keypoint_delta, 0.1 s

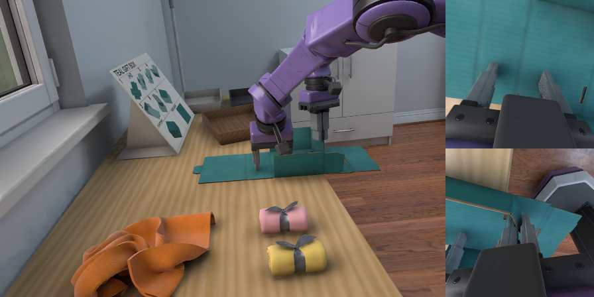R 224 344 936, -1 99 -10, 92 5 40, 9. L 84 373 853, 1 92 40, 100 0 -4, 65. Base. Camera 1172, -4 35 93, 99 11 0

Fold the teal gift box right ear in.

R493500497493501504506500495 L500506500505500498496500498 B500500500
